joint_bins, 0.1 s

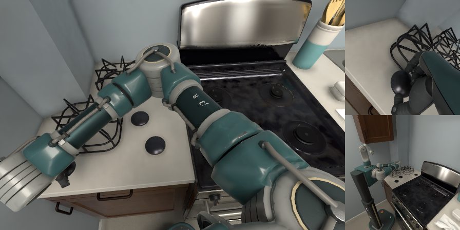R joints 86 5 -99 114 49 -99 114, 421 135 81, 0 1 -100, 100 -9 0, 30, tips 16 17 108, 16 78 109, 6 45 64, -10 42 57, -22 41 52. Torso joints 755. Base. Head -31 52. Camera 118 -39 555, 53 -31 -79, -51 -86 0

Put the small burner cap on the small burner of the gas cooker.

132 137 132 136 133 124 129 39 128 128 128 128 128 128 128 128 128 128 128 128 128 128 128 129 128 128 128 128 128
